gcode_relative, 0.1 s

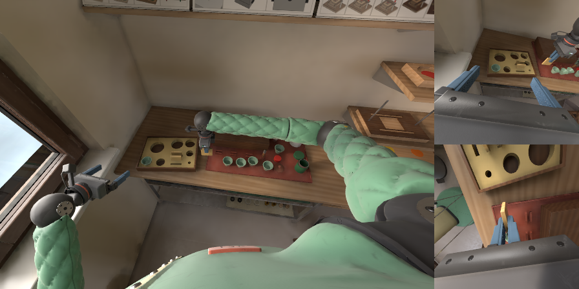R 665 -84 130, 0 0 -100, 96 -29 0, 7. L 532 296 286, 78 -37 -50, -43 -90 0, 110. Base. Head -13 52. Camera 133 -17 866, 59 -14 -79, -22 -97 0

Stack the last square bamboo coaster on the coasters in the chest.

T1 G91 G1 X0.9 Y19.2 Z0.8 A0.1 B0.0 C0.3 S5.0
